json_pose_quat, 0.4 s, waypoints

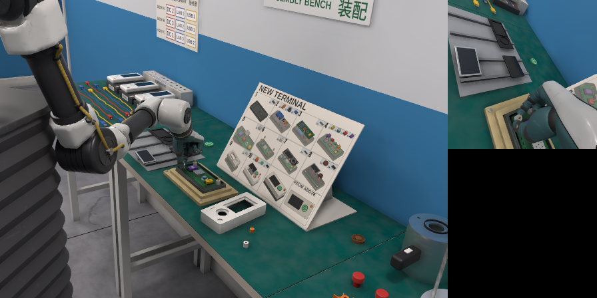R 513 -278 43, 0 0 -100, 100 0 0, 1, tips 15 34 124, 16 57 126, 6 44 68, -10 41 60, -22 40 54. Base. Camera -598 -696 625, 88 23 -41, 28 -96 5
{"arm": {"position": [0.513, -0.278, 0.043], "rotation": [0.000, -0.708, -0.706, 0.000], "gripper": 0.001, "thumb": [0.015, 0.034, 0.124], "index": [0.016, 0.057, 0.126], "middle": [0.006, 0.044, 0.068], "ring": [-0.010, 0.041, 0.060], "little": [-0.022, 0.040, 0.054]}, "base": [0.000, 0.000, 0.000]}

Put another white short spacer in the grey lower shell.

{"arm": {"position": [0.510, -0.282, 0.070], "rotation": [0.001, -0.711, -0.703, 0.000], "gripper": 0.005, "index": [0.016, 0.058, 0.125], "ring": [-0.010, 0.041, 0.061], "little": [-0.021, 0.040, 0.056]}}
